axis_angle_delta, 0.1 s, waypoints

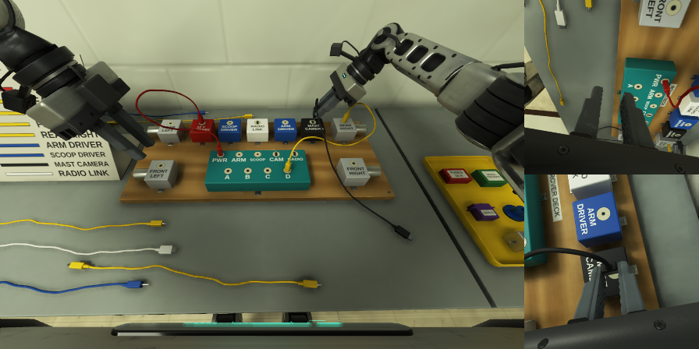R 610 -168 101, -1 57 -82, 100 2 0, 16. L 359 213 202, -6 -40 -91, 99 -16 0, 22. Base. Head 0 53. Camera 114 0 449, 60 0 -80, 0 -100 0

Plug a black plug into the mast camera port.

right position: 0.0 0.0 -1.0; rotation: -0.71 0.10 0.70 0.1; gripper: 0.0
left position: 0.0 0.0 0.0; rotation: 0.96 0.03 -0.27 0.4
base: 0.0 0.0 0.0
head: 0.0 -0.9
